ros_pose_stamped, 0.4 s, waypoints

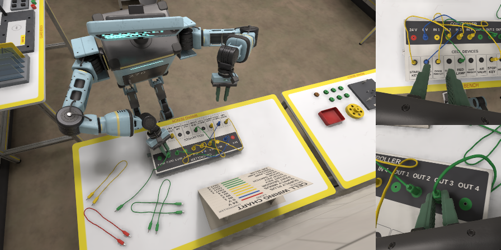R 560 -53 77, 61 21 -76, 33 -94 0, 12. L 473 266 282, 40 -15 -90, -35 -94 0, 28. Base. Camera 894 -157 1056, -40 24 -88, 41 91 7
right_pose: {position: {x: 0.5601, y: -0.0533, z: 0.0769}, orientation: {x: -0.925, y: -0.157, z: -0.340, w: 0.058}}
right_gripper: {position: 0.0118}
left_pose: {position: {x: 0.4731, y: 0.2659, z: 0.2824}, orientation: {x: 0.961, y: -0.171, z: 0.216, w: 0.039}}
left_gripper: {position: 0.0278}
base: {forward: 0.0000, left: 0.0000, turn_left: 0.000}

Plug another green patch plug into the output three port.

right_pose: {position: {x: 0.5602, y: -0.0533, z: 0.0622}, orientation: {x: -0.927, y: -0.157, z: -0.337, w: 0.058}}
right_gripper: {position: 0.0000}
left_pose: {position: {x: 0.4736, y: 0.2660, z: 0.2821}, orientation: {x: 0.961, y: -0.171, z: 0.216, w: 0.039}}
base: {forward: 0.0000, left: 0.0001, turn_left: 0.000}
